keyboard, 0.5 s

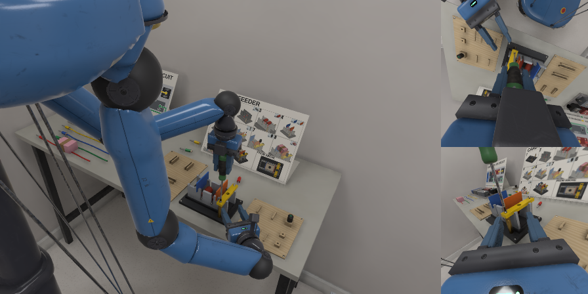R 80 767 734, -30 9 95, 95 0 30, 50. L 41 618 780, 0 100 0, -93 0 37, 30. Base. Camera 855, 3 57 82, 100 -5 0

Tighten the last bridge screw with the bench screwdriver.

L> d25 r5 w42 q15 x10
